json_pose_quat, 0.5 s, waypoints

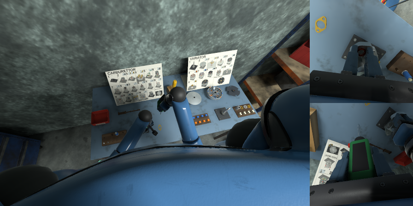R 401 -121 258, 25 21 -95, -65 76 0, 46. L 324 7 93, -4 6 -100, -35 93 7, 19. Base. Camera 92 -13 931, 45 -9 -89, -20 -98 0
{"right": {"position": [0.401, -0.121, 0.258], "rotation": [0.153, -0.342, 0.925, 0.057], "gripper": 0.046}, "left": {"position": [0.324, 0.007, 0.093], "rotation": [0.012, 0.177, -0.983, -0.034], "gripper": 0.019}, "base": [0.000, 0.000, 0.000]}

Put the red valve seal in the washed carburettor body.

{"right": {"position": [0.401, -0.121, 0.259], "gripper": 0.032}, "left": {"position": [0.324, 0.008, 0.093], "rotation": [0.013, 0.177, -0.984, -0.035], "gripper": 0.034}}
